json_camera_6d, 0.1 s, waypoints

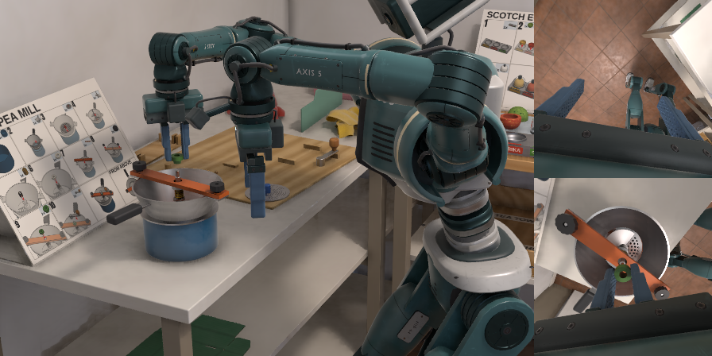R -178 -48 1752, 3 93 37, 96 -13 23, 23. L -19 24 1359, 3 93 37, -10 -36 93, 110. Base. Camera 1658, -3 -93 -37
{"right": {"position": [-0.178, -0.048, 1.752], "rotation": [-0.264, -0.352, 0.898, 0.964, -0.125, 0.234], "gripper": 0.023}, "left": {"position": [-0.019, 0.024, 1.359], "rotation": [-0.995, 0.060, -0.080, -0.096, -0.364, 0.927], "gripper": 0.110}, "base": [0.000, 0.000, 0.000]}

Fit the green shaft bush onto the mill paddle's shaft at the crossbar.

{"right": {"position": [-0.178, -0.030, 1.757], "rotation": [-0.262, -0.352, 0.899, 0.965, -0.124, 0.232], "gripper": 0.000}, "left": {"position": [-0.019, 0.024, 1.359], "rotation": [-0.995, 0.060, -0.080, -0.096, -0.364, 0.926], "gripper": 0.110}, "base": [0.000, 0.000, 0.001]}
